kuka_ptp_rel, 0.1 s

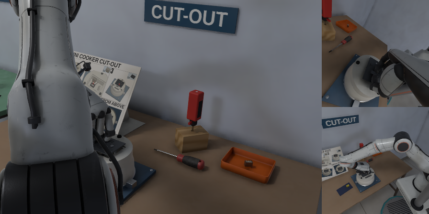R joints -66 46 78 -58 111 116, 371 446 120, 2 -7 -100, 19 -98 7, 0, tips 25 51 154, 26 81 156, 9 64 89, -15 61 80, -31 60 72. Torso joints 565. Base. Camera -40 -254 590, 64 66 -39, 73 -68 5

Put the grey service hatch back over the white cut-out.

PTP_REL {A1 0.00, A2 0.10, A3 0.15, A4 0.17, A5 -0.33, A6 0.27}
GRIP(0.5)
